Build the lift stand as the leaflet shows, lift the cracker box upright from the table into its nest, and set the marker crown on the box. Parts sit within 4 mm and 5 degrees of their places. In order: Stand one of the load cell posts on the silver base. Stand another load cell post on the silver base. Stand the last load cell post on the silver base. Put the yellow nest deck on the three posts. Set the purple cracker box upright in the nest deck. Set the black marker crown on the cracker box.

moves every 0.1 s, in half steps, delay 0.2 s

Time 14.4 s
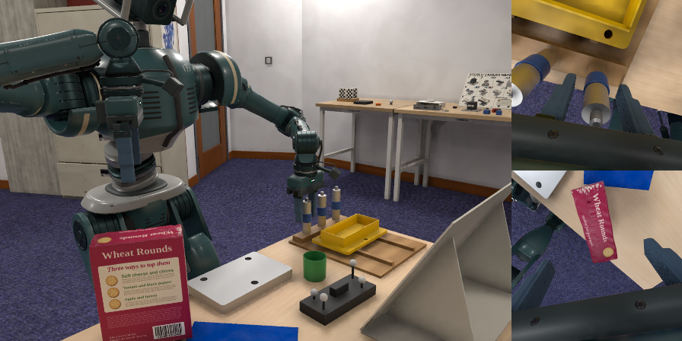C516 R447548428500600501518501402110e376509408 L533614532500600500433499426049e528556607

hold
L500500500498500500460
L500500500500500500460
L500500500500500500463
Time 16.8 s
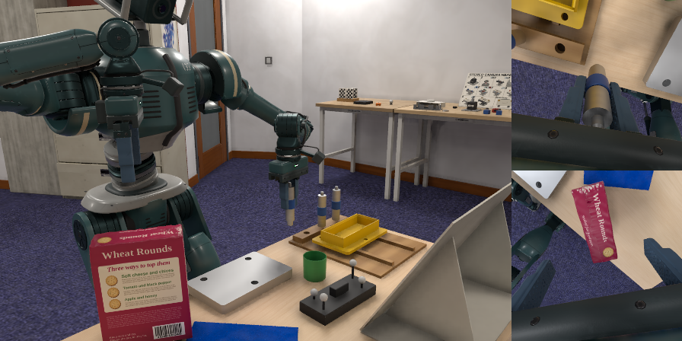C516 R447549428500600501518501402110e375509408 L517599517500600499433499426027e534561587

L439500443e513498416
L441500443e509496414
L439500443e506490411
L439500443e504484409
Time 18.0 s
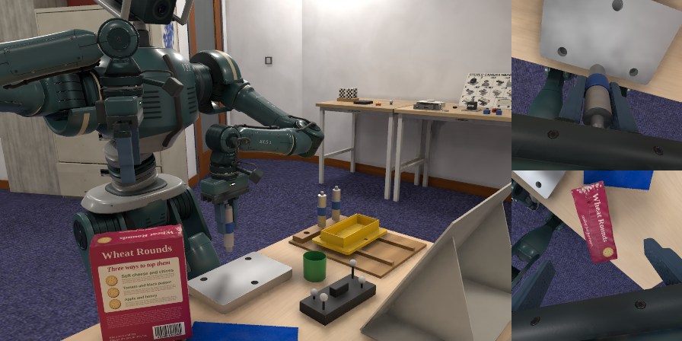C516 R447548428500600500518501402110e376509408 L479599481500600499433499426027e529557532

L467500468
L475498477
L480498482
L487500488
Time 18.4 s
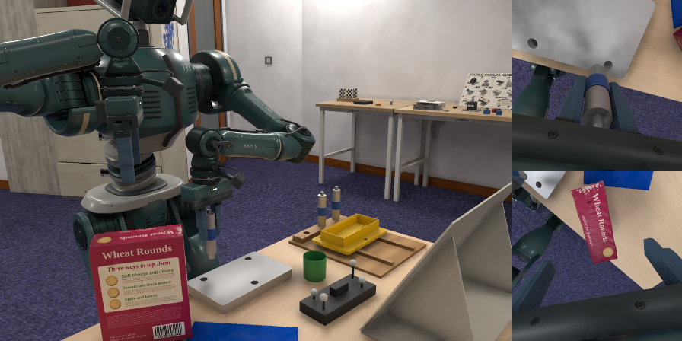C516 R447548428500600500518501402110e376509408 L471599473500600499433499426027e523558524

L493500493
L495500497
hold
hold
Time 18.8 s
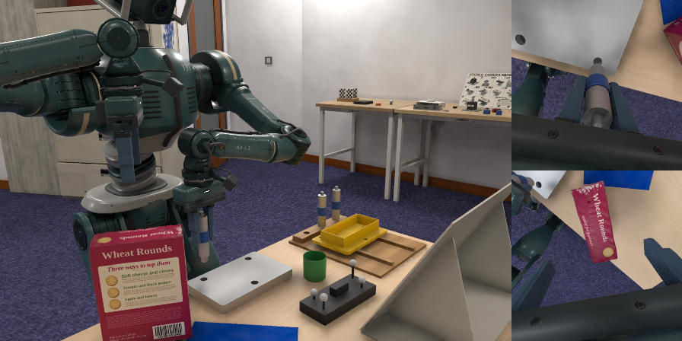C516 R447548428500600501518501402110e375509408 L468599471500600499433499426027e521558522

hold
L500504500
L500512500
L498522502
L496528503
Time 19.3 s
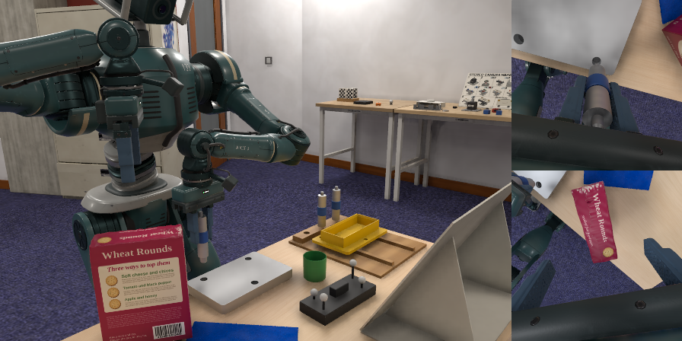C516 R447548428500600501518501402110e375509408 L468600470500600499433499426027e521559522

L496530501
L498530502e499506504
L500524500
L500516500
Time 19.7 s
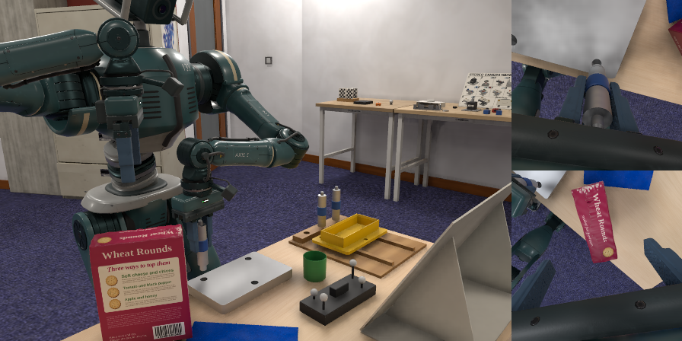C516 R447548428500600501518501402110e375509408 L467607471500600499433499426027e521561523

hold
L500500500
hold
hold
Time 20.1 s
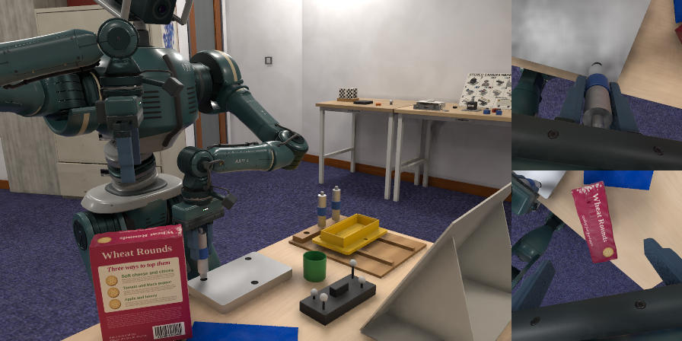C516 R447548428500600501518501402110e375509408 L467610471500600499433499426027e520561524

L500500500
L500504500
L500508500
L502510500
L502510500
L500508500
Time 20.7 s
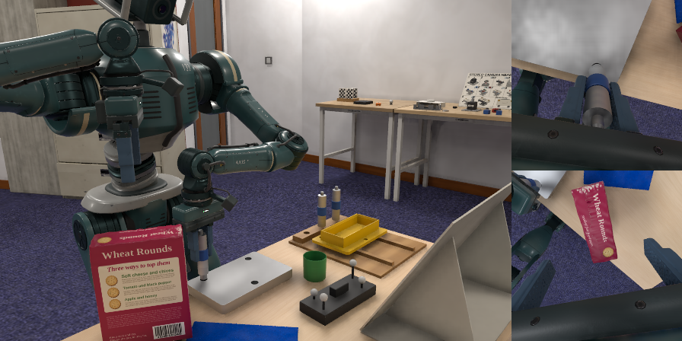C516 R447548428500600501518501402110e375509408 L467611471500600499433499426027e520562524

L500510500
L500508500
L500508500
L500508500
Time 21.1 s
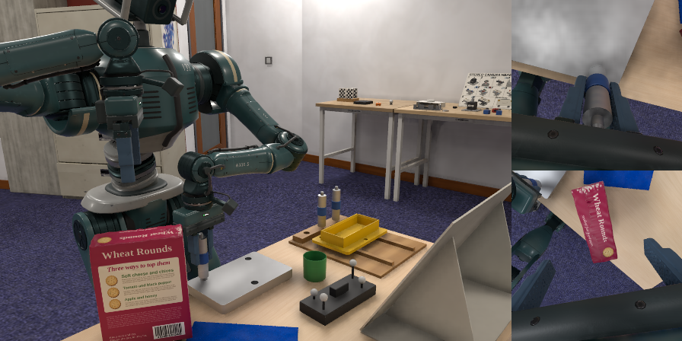C516 R447548428500600501518501402110e375509408 L467613471500600499433499426027e520563525

L502508500
L502508500
L500508500
L500510500
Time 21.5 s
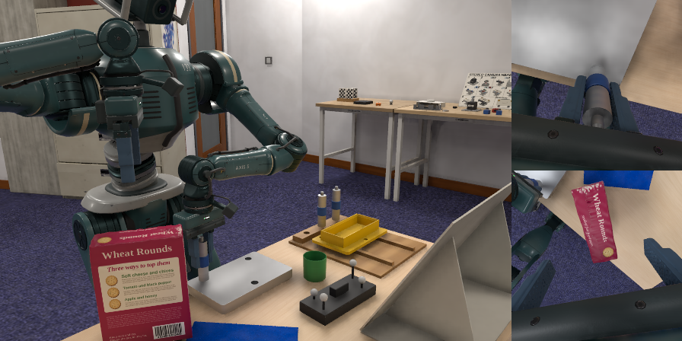C516 R447548428500600500518501402110e375509408 L467615471499600499433499426027e520563525

L500500500
hold
hold
hold
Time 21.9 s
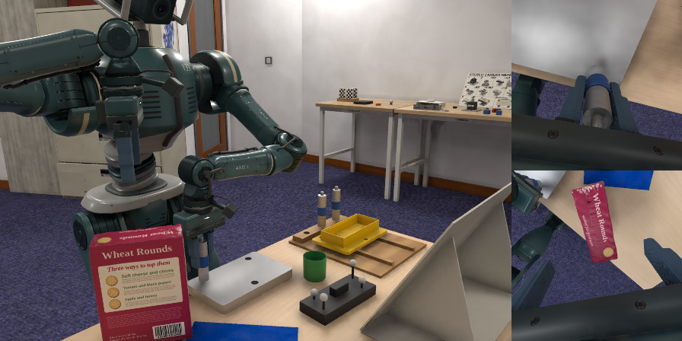C516 R447548428500600501518501402110e375509408 L467615471500600499433499426027e520563525

hold
hold
L500500500500500500521
hold
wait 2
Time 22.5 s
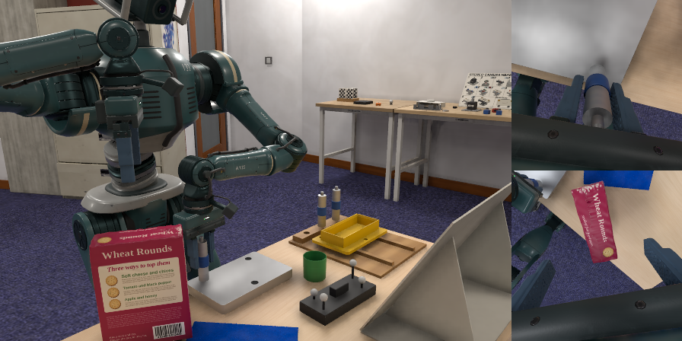C516 R447548428500600501518501402110e375509408 L467615471500600499433499426042e520563525

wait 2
L500494500
L500482500
L500464500
L500444500
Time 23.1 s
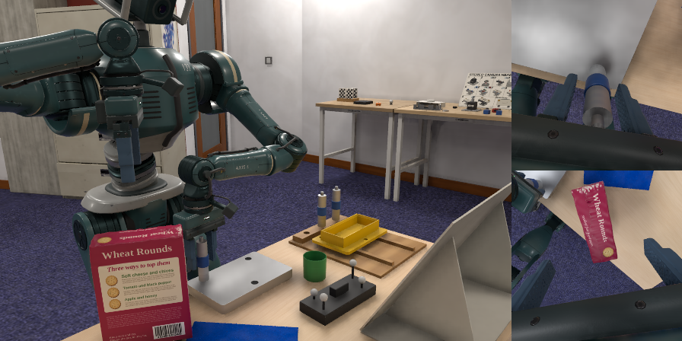C516 R447548428500600501518501402110e375509408 L467614471500600499433499426048e520563525

L500432500
L500430500e514456479
L500438500e521440475
L500452498e520440478
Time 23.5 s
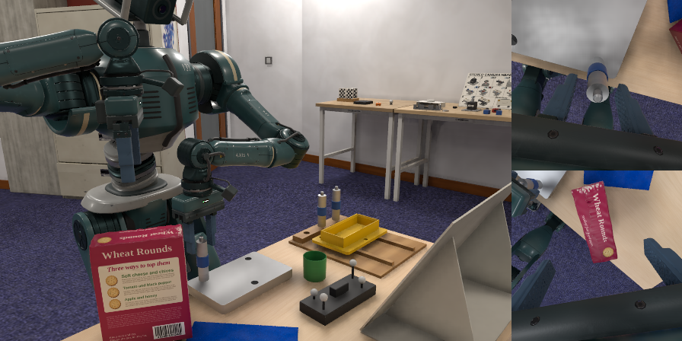C516 R447548428500600501518501402110e375509408 L467601471500600499433499426048e522557522

L498472500e511460485
L500486500
hold
hold
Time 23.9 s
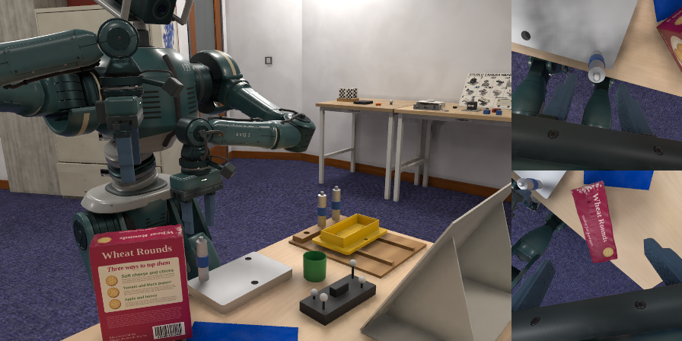C516 R447548428500600501518501402110e375509408 L467592471500600499433499426048e525548518

hold
L505500505
L510498510
L520496518
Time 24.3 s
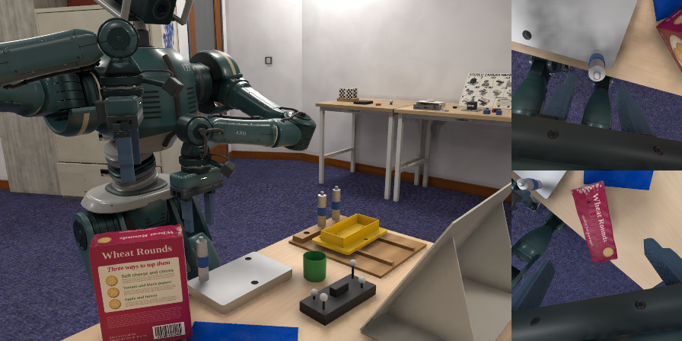C516 R447548428500600501518501402110e375509408 L468592471500600499433499426048e525548519

L530496527
L541496539
L549496549
L559494559
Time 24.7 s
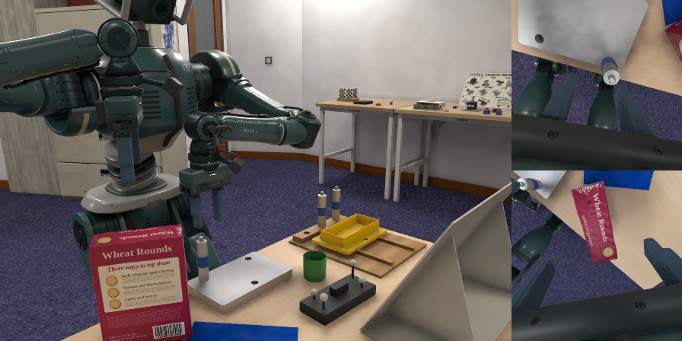C516 R447548428500600501518501402110e375509408 L474591477500600499433499426048e531548525

L566494564
L571494565
L573494565e542478595
L571492565
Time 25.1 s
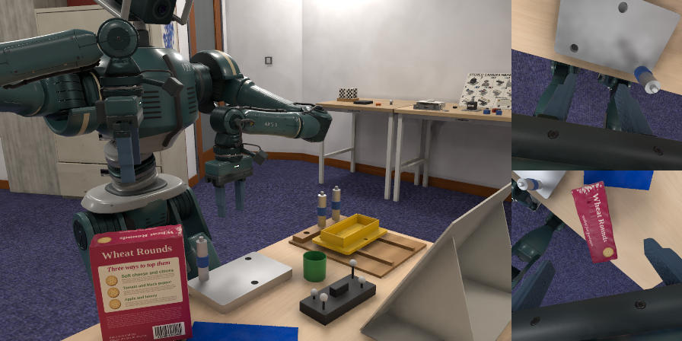C516 R447548428500600501518501402110e375509408 L488590490500600499433499426048e541546543

L571492565
L571492567
L569492566
L569492566
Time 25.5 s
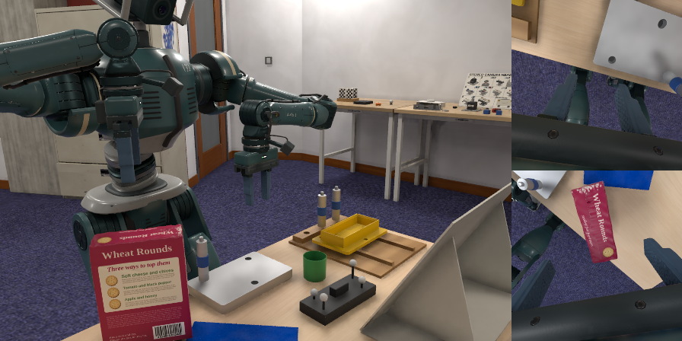C516 R447548428500600501518501402110e375509408 L503588505499600499433499426048e547541566

L569494566
L569494566
L571494565
L569492566
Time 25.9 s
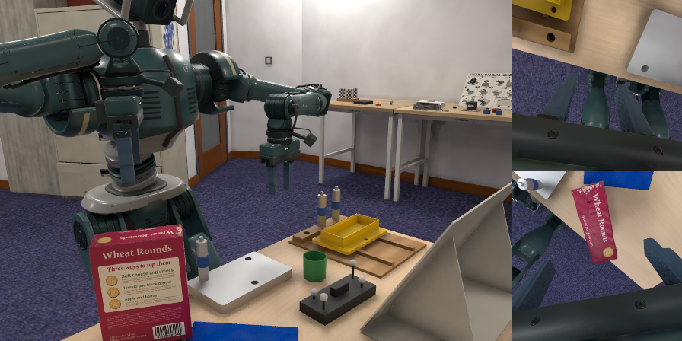C516 R447548428500600501518501402110e375509408 L519587519499600499433499426048e545534590

L567492566
L562494561
L558496555
L550500545
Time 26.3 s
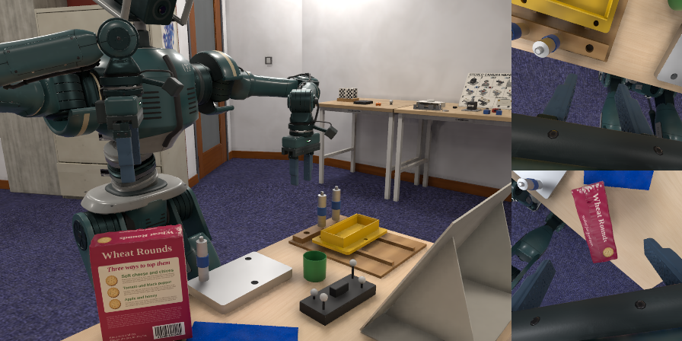C516 R447548428500600501518501402110e375509408 L533585533499600499432499426048e537527609

L543508538
L535518530
L527528523
L518544517
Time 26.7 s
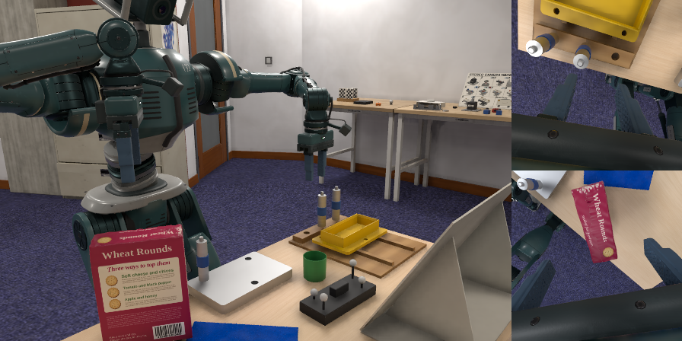C516 R447548428500600501518501402110e375509408 L542587542499600499433499426048e532524616

L510556510
L505564503
L502568500
L500562500
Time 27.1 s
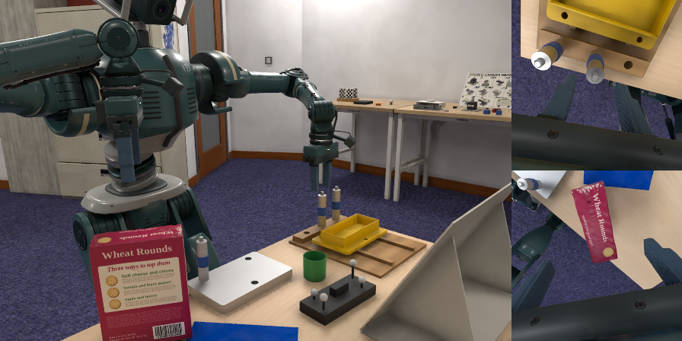C516 R447548428500600501518501402110e375509408 L545598544499600499433499426048e532525616

L498552502
L500542500e508506488
L500532500
L502520498
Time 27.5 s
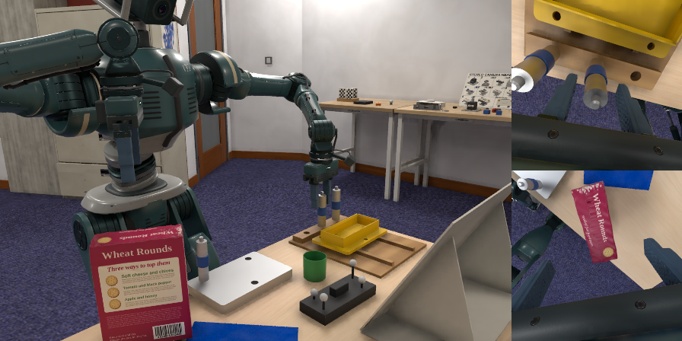C516 R447548428500600500518501402110e376509408 L545610545499600499433499426048e534528614

L498514500
hold
L500502500
L500500500500500500460
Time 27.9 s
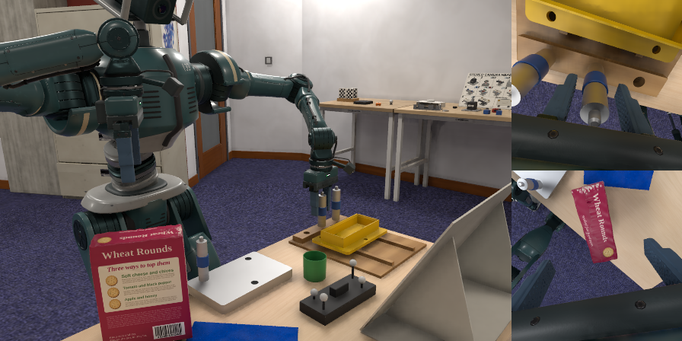C516 R447548428500600501518501402110e375509408 L545613544500600499433499426048e534529613

L500500500500500500460
L500500500500500500460
L500500500500500500464
hold
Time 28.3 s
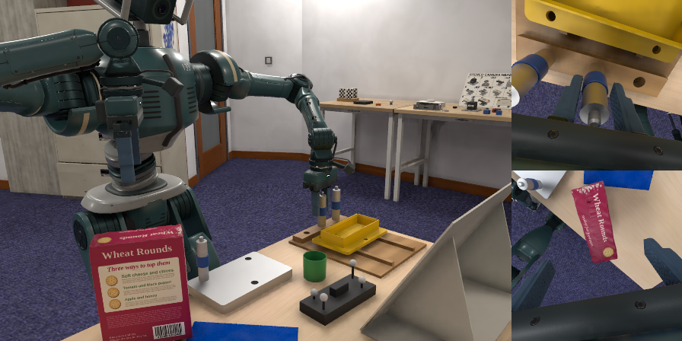C516 R447548428500600501518501402110e375509408 L545613544500600499433499426028e534529613

hold
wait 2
L500492500
L500484500
L500470498
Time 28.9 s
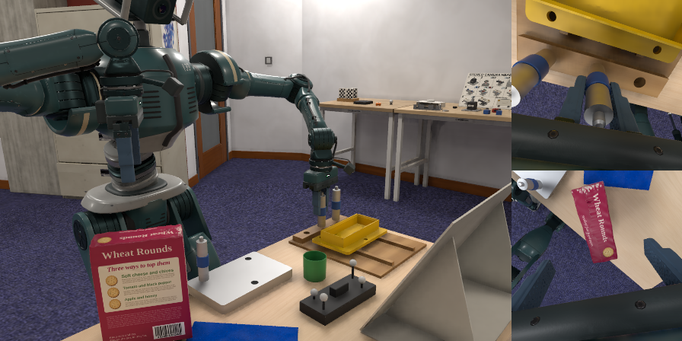C516 R447548428500600501518501402110e375509408 L545613545500600499433499426027e534529613

L500458498
L499448496
L497444495
L494448489
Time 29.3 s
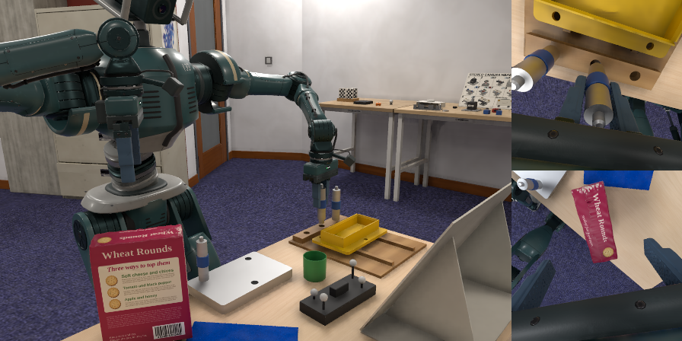C516 R447548428500600501518501402110e375509408 L545605544500600499433499426027e533526615

L488460480
L479474468
L472484455
L466492442
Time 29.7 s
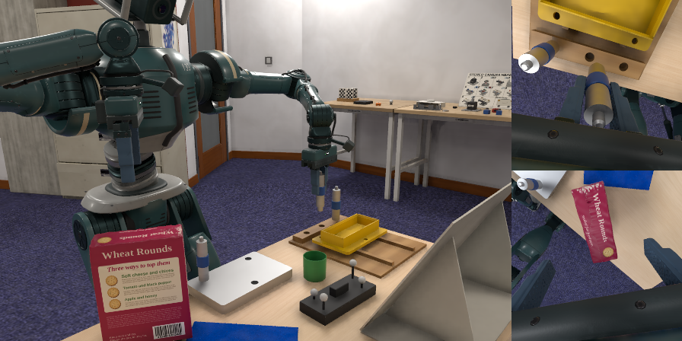C516 R447548428500600500518501402110e375509408 L542596540500600499432499426027e534526613

L459498431
L454502424
L449502419
L448502417e530530406
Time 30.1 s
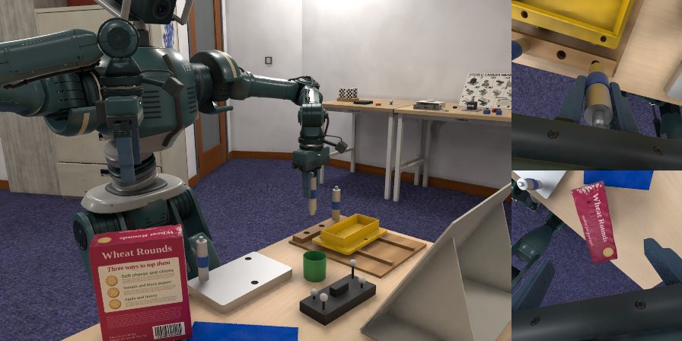C516 R447548428500600500518501402110e375509408 L534595525500600499433499426027e541533600

L446502415
L448502417
L448502417
L448502417
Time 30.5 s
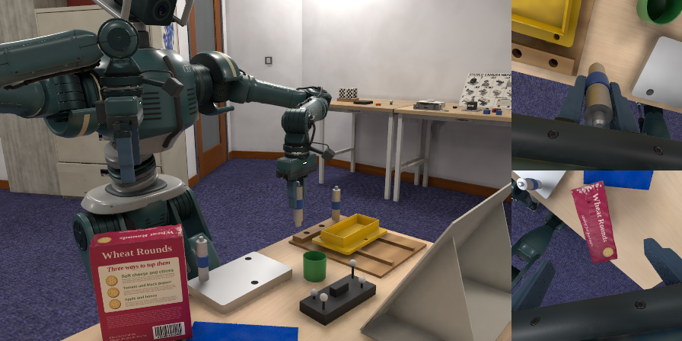C516 R447548428500600500518501402110e376510408 L522596507500600499433499426027e546540578

L448500415
L448500417
L449502419e478508404
L452502424
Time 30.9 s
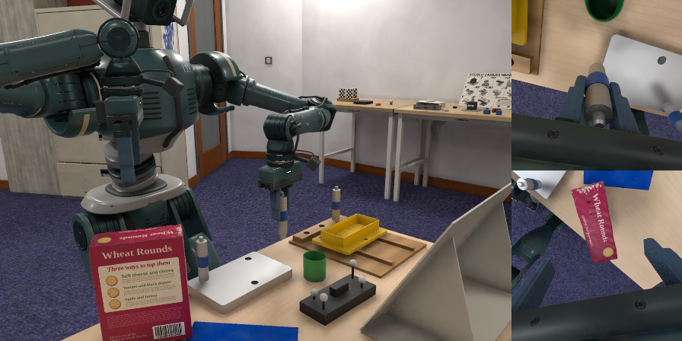C516 R447548428500600500518501402110e376509408 L511596489500600499433499426027e545545556

L457502429
L463502440
L469504449
L475512460
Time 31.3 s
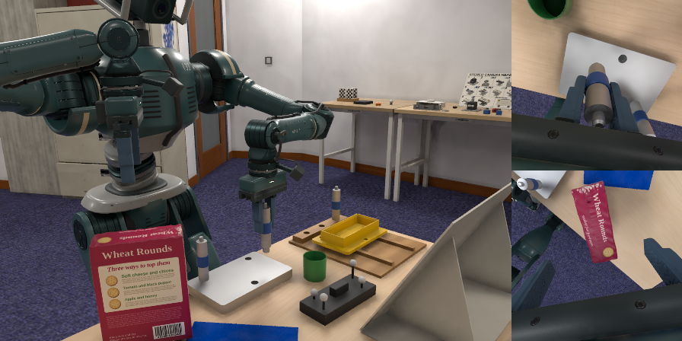C516 R447549428500600501518501402110e375509408 L501597474500600499433499426027e539546538

L481520469
L488526480
L492528489
L497522495
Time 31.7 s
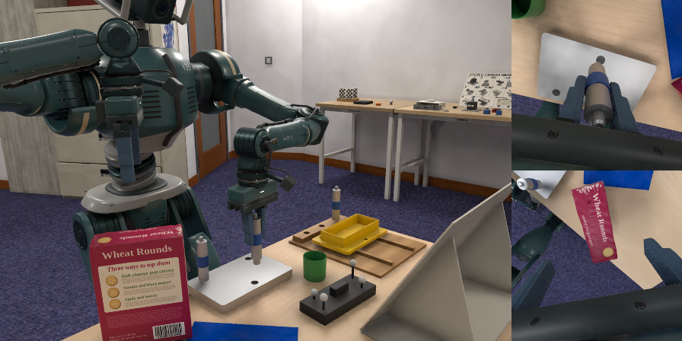C516 R447548428500600501518501402110e375509408 L497601466500600499432499426027e534548531

L500512498
L500504500
hold
hold
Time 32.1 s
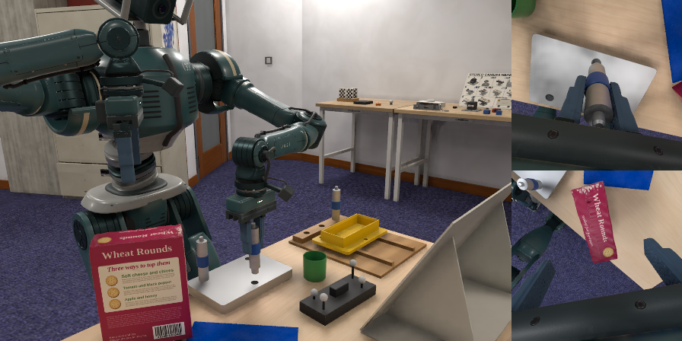C516 R447548428500600501518501402110e375509408 L497604466500600499433499426027e533550531

L498502500
L498508500
L500510500
L500510502
L500510502
L500512502
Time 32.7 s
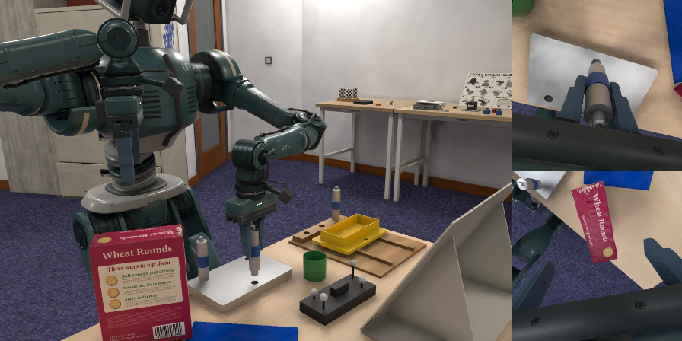C516 R447548428500600501518501402110e375509408 L497606466500600499433499426027e533551532

L500510500
L500510500
L498510500
L498510500
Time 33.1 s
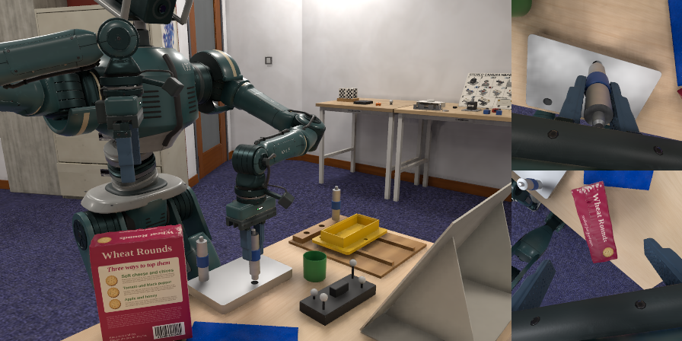C516 R447548428500600501518501402110e375509408 L497608466500600499433499426027e533552532

L500510500
L500510500
L500508500
L500508500
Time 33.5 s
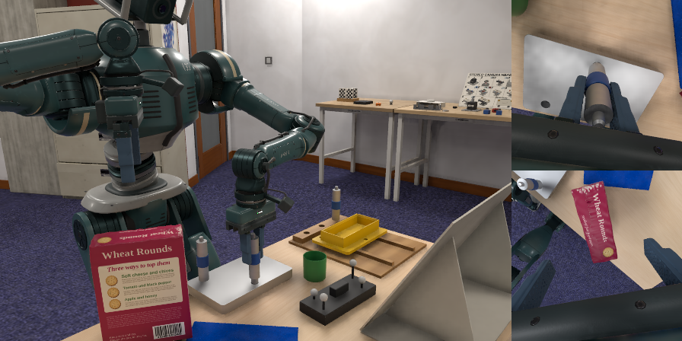C516 R447548428500600501518501402110e375509408 L496611466499600499433499426027e532553532

L500508500
L500508498
L500508498
L500508500
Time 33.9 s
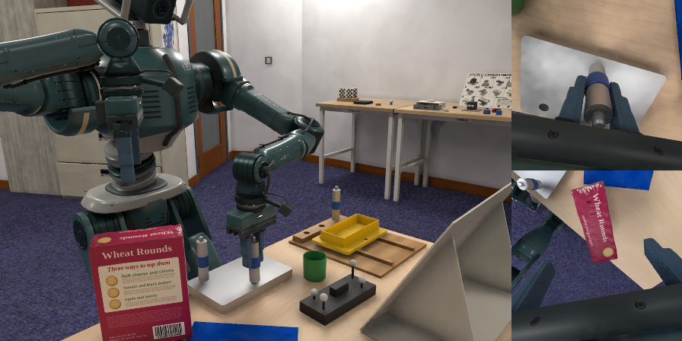C516 R447548428500600501518501402110e375509408 L496613466500600499433499426027e532554532

L500508500
L500510500e502498500
L500500500
hold
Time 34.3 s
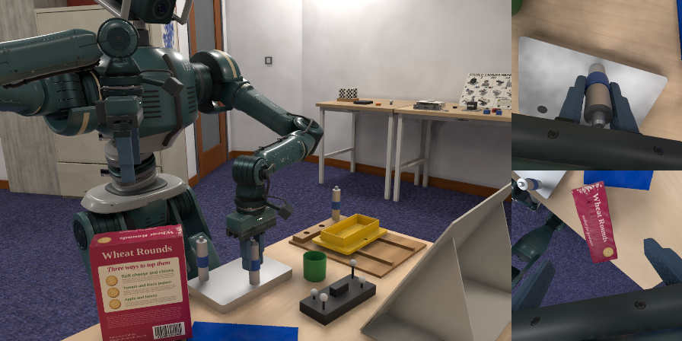C516 R447548428500600500518500402110e375509408 L496614466500600499432499426027e532554532

hold
hold
hold
hold
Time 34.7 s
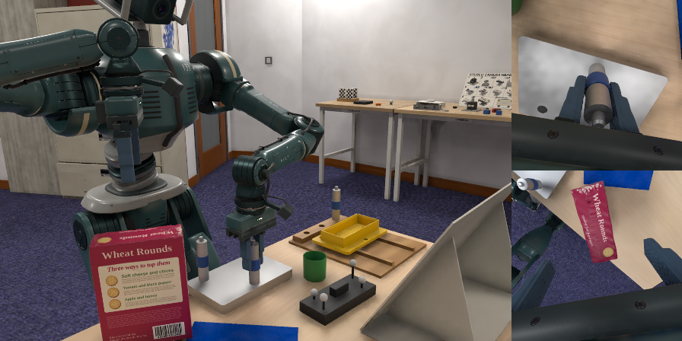C516 R447548428500600501518501402110e375509408 L496614466500600499433499426027e532554532

L500500500500500500521
hold
hold
hold
hold
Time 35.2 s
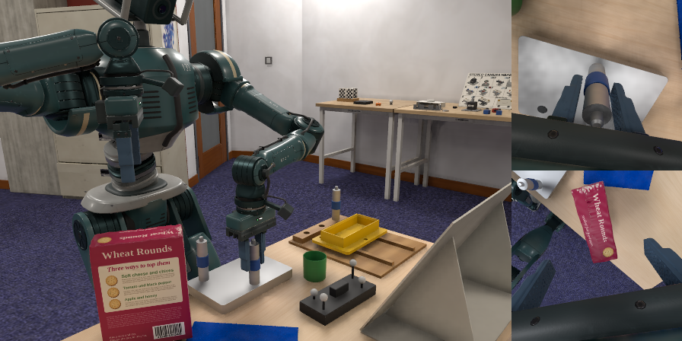C516 R447548428500600501518501402110e375509408 L496614466500600499433499426045e532554532

L500490500
L500476500
L500450498
L500428498
